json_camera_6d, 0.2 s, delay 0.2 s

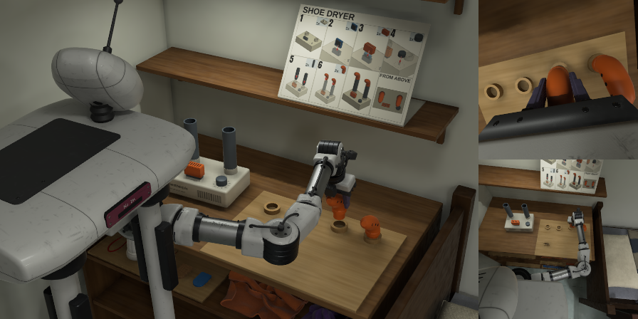R 301 127 1991, 22 66 72, 84 25 -48, 42. Base. Camera 2064, -3 -86 -51
{"arm": {"position": [0.301, 0.127, 1.991], "rotation": [0.495, -0.710, 0.502, 0.841, 0.247, -0.481], "gripper": 0.042}, "base": [0.000, 0.000, 0.000]}

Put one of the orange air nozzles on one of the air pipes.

{"arm": {"position": [0.257, 0.098, 1.999], "rotation": [0.489, -0.708, 0.510, 0.845, 0.240, -0.477], "gripper": 0.033}, "base": [0.000, 0.000, 0.000]}
